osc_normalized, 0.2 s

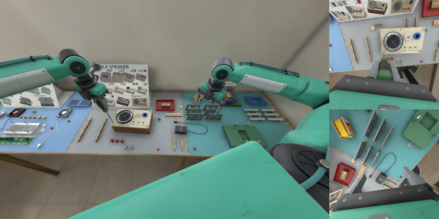R 425 -373 184, 0 0 -100, -94 -34 0, 110. L 568 125 231, 4 -2 -100, -60 -80 -1, 29. Base. Head -20 49. Camera 129 -28 611, 62 -23 -75, -34 -94 0

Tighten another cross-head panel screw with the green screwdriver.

[0.000, 0.000, 0.000, 0.000, 0.000, 0.000, -1.00, 0.007, 0.013, -0.005, 0.006, 0.004, 0.688, 1.00, 0.000, 0.000, 0.000, 0.000, 0.000]
